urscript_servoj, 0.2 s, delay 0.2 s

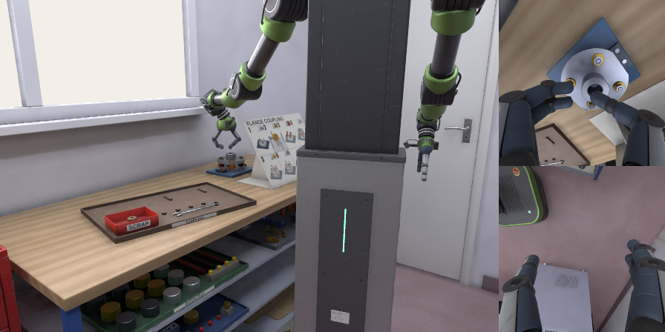R joints 0 39 37 0 -116 0, 600 -221 45, 0 0 -100, 100 0 0, 126, tips 0 -75 146, 12 74 147, -12 74 147. L joints 49 42 44 35 -100 70, 517 630 113, -3 4 -100, 45 -89 -5, 22, tips 0 20 130, 12 -19 130, -12 -19 131. Torso joints 816. Base. Camera -1059 -91 436, 91 35 -23, 36 -93 -1
servoj([0.0018, 0.6819, 0.6404, -0.0012, -2.0197, -0.0019]) # right
rq_move(0) # right
set_thumb([0.000, -0.075, 0.146]) # right
set_index([0.012, 0.074, 0.147]) # right
set_middle([-0.012, 0.074, 0.147]) # right
servoj([0.8485, 0.7303, 0.7681, 0.6085, -1.7419, 1.2237]) # left
rq_move(211) # left
set_thumb([0.000, 0.020, 0.130]) # left
set_index([0.012, -0.019, 0.130]) # left
set_middle([-0.012, -0.019, 0.131]) # left
set_torso([0.816])
set_base([0.000, 0.000, 0.0000])

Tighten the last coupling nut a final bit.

servoj([0.7866, 0.7661, 0.6961, 0.4926, -1.8455, 0.9618]) # left
set_middle([-0.012, -0.019, 0.130]) # left
set_base([0.000, 0.000, 0.0004])
